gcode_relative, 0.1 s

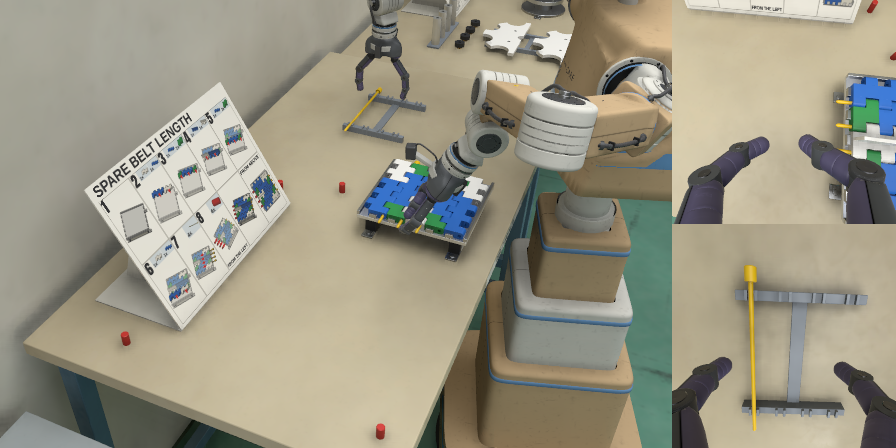R 478 -339 934, 0 1 -100, -95 30 0, 99, tips 0 -59 146, 0 57 147. L 387 289 1004, 49 -7 -87, -13 -99 0, 28, tips 0 22 146, 0 -22 146. Base. Camera 384 1375 1830, 10 -78 -61, -99 -12 0

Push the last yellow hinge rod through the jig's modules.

T1 G91 G1 X4.3 Y-1.9 Z-1.8 A0.0 B0.0 C0.0 S85.0
T1 M100 (thumb) 0.0 2.2 0.1
T1 M100 (index) 0.0 -3.2 0.0
T2 G91 G1 X0.0 Y0.0 Z0.0 A0.0 B0.0 C0.0 S27.7
